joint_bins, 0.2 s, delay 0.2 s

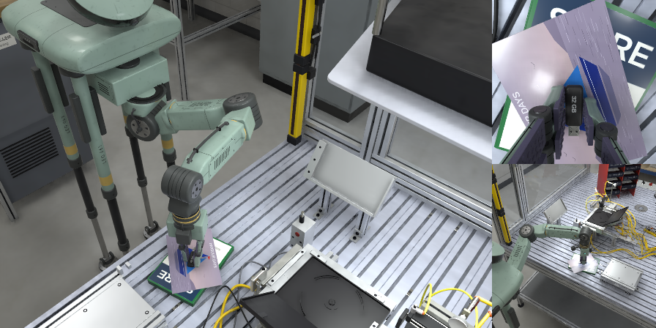R joints -22 111 82 92 -111 -96 -17, 687 -238 36, 1 0 -100, -83 -56 -1, 17. Torso joints 580. Camera 1242 -644 938, -51 55 -66, 73 68 1

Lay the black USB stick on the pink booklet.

128 128 128 128 128 128 128 84 128
